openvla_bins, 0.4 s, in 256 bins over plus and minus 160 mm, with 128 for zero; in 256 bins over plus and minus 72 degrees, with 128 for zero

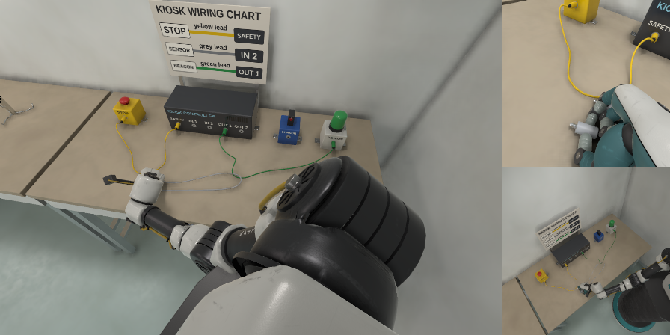R -392 78 853, -42 55 72, -3 -80 60, 1, tips 18 37 105, 18 61 107, 6 44 63, -10 41 57, -21 40 52. Base. Head -57 53. Camera 727, 0 -60 -80

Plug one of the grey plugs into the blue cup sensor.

134 112 112 128 130 130 0 128 128 129 128 128 128 128 129 127 128 129 128 128 129 127 128 128 128 128 128
